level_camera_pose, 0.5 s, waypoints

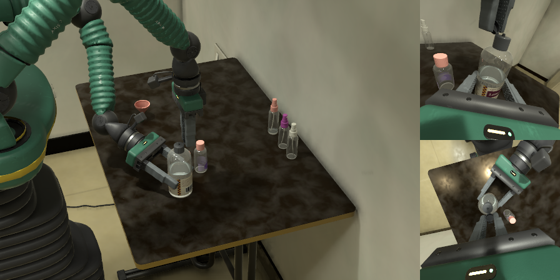R -65 959 1371, 0 100 0, -33 0 94, 21. L -88 1074 1361, 80 33 -49, -52 0 -85, 63. Base. Camera 1127, -1 58 82, 100 1 0
R484740593500600500467500594021 L478768590580533451448500415063 B500500500

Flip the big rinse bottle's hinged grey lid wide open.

R484741593500600500467500595017 L478769590580535451447500415058 B501500500
